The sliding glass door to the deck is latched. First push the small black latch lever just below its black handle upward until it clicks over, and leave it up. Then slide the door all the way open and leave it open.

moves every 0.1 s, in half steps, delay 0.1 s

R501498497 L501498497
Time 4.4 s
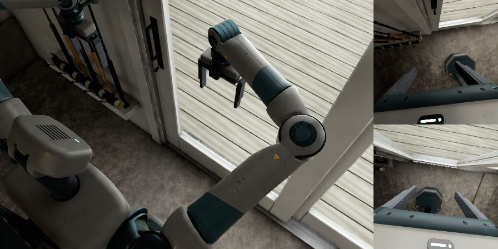C559 R519727414500600500578500438128e559672340 L405720454500600500579500438128e325643427

R500484496 L497510499504500498500
R500464496 L495532502506500495500
R498440496 L487562510513500490500
R499422498 L483592516519500485500
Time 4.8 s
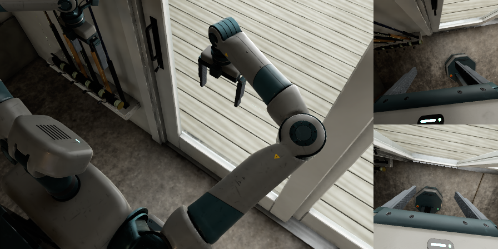C559 R519724414500600500578500438128e559671340 L405724455501600502579500438128e323644427

R499414498 L478614521524500481500
R499410498e474434496 L478624521528500479500e423638508
R500424496e474434492 L481610517524500481500e430640505
R500446496 L488582512519500485500
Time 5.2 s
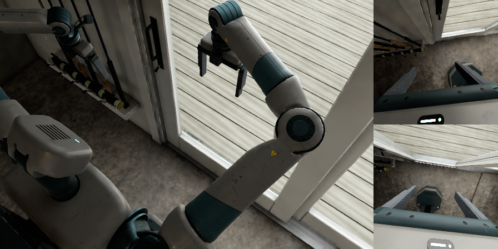C559 R519710414500600500578500438128e556663340 L401743459512598516579500438128e312660428

R500468496 L492556508515500489500
R503480497 L494544505512500492500
R503482497 L494542505510500493500
R501482497 L492542506510500493500e474652496
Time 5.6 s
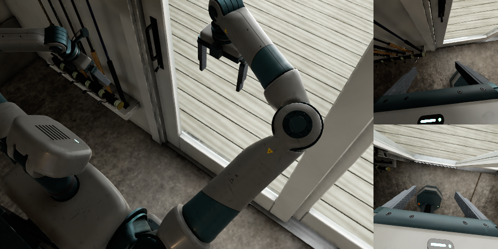C559 R519704414500600500578500438128e554656338 L399754461519595524579500438128e304680428

R498484496 L494542505509500491500
L494546505511500491500
L492548508511500491500
L490550507514498492500
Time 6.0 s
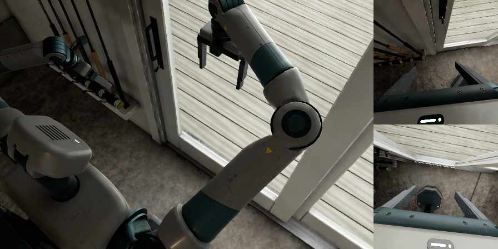C559 R519702414500600500578500438128e553655338 L399762462524593529578499438128e301711426

L491548509514498492500
L497558512517498488500
L505578522525500482500
L522592530533500476500
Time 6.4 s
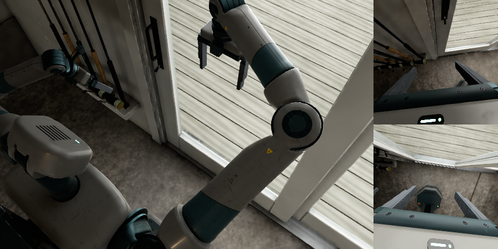C559 R519702414500600500578500438128e553655338 L398771465530588537578499438128e300733418

L540594537538500472500
L564584541540498471500
L588572544539498470500e567644415
L606558547539500470500e590644427
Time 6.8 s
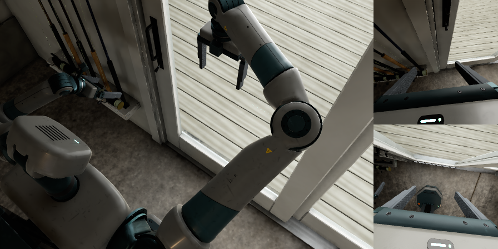C559 R519702414500600500578500438128e553655338 L405787471542573553579500438128e302757401

L617546546539500470500e606636433
L619538546539500470500
L615530543538500472500
L603524535534500474500
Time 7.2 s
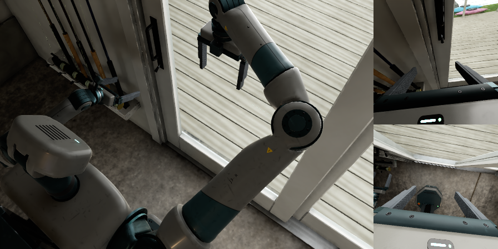C559 R519702414500600500578500438128e553655338 L424795480553552567579500439128e317779390

L581516525528500479500
L555510515518500486500
L529502507
hold
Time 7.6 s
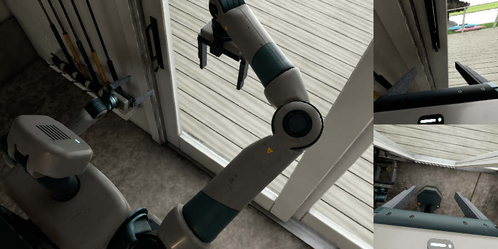C559 R519702414500600500578500438128e553655338 L437799484557536574579500439128e333792382

hold
L502498499502500499500
hold
hold
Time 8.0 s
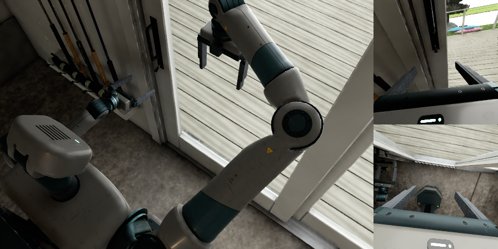C559 R519702414500600500578500438128e553655338 L437799485558534574579500439128e334793381

hold
hold
R500498496 L498496496
R499496494 L498494496
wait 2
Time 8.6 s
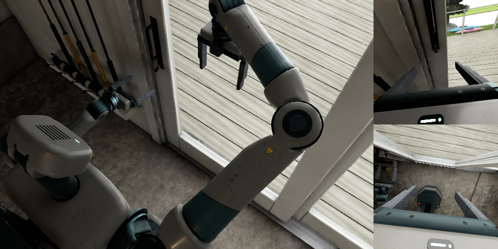C559 R519702414500600500578500438128e553655338 L437799485558534574579500439128e334793381

hold
hold
L510502509500500500460
L524508520500500500460
L540516535500502500460
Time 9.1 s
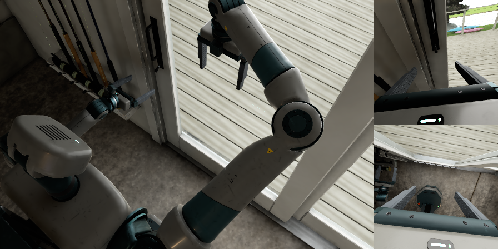C559 R519702413500600500578500438128e553655338 L437799485558534574579500439114e335793381

L548522544500502500460
L548520549500500500460
L546516545500500500460
L541508543500500500466
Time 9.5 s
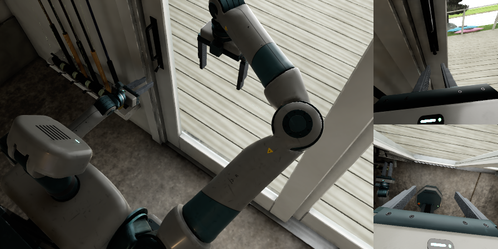C559 R519702413500600500578500438128e553655338 L445802492558534574579500438034e342794388

R500498496 L538502540
L532496538
L528488534
L517476519
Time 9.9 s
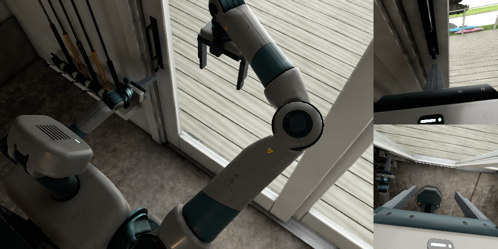C559 R519702413500600500578500438128e553655338 L451803500558534574579500438000e349795394

L506466504
L498460495
L495456494
L498450496
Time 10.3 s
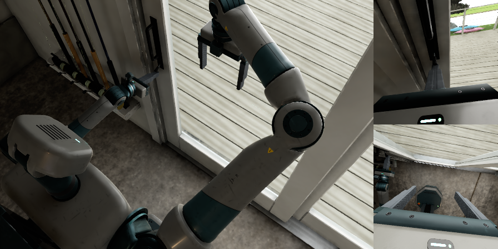C559 R519702413500600500578500438128e553655338 L453800502558535574579500438000e351794397

L500454500
L502460499
L502466499
L501476497
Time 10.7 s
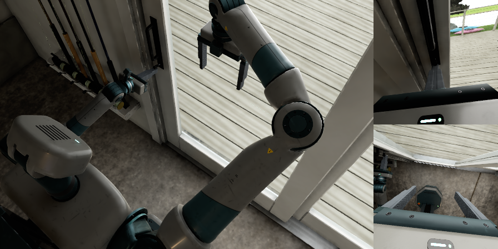C559 R519702413500600500578500438128e553655338 L453793502558535574579500438000e350792400

hold
hold
hold
L485492481
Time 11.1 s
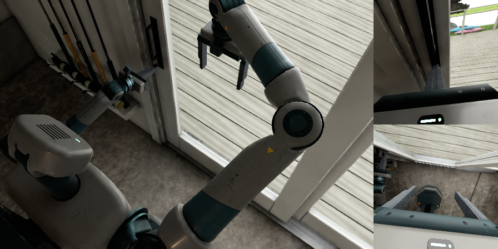C559 R519702414500600500578500438128e553655338 L453791502558535573578500438000e350792401

L470494463504500498540
L457486447502504499540
L455478448500510500540
L466446467500522500518
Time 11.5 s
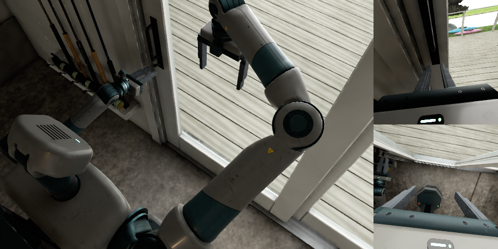C559 R519702413500600500578500438128e553655338 L448789496559534573578500437040e346792397

L478420486500534500500
L489400500500544500500
L494394505498546501500
L502408510498536501500
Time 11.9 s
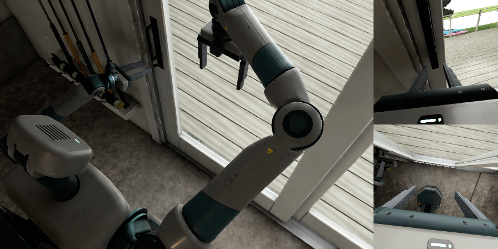C559 R519702414500600500578500438128e553655338 L445777494572534561564500423048e328778406

L511424515498524501500
L531446521500514500500
L543458529
L548470529
